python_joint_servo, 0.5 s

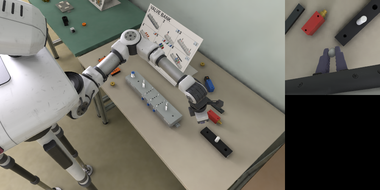R joints -19 101 94 107 96 73 -59, 697 -310 80, 27 -17 -95, -52 -85 1, 14. Torso joints 641. Base. Camera 180 -537 937, 36 48 -80, 80 -60 0
arm.servo_j([-0.336, 1.771, 1.640, 1.875, 1.673, 1.266, -1.035])
arm.gripper.move(0.014)
torso.move(0.641)
base.move(0.000, 0.000, 0.000)

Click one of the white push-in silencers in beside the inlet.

arm.servo_j([-0.551, 1.820, 1.586, 2.032, 1.630, 1.297, -1.110])
arm.gripper.move(0.000)
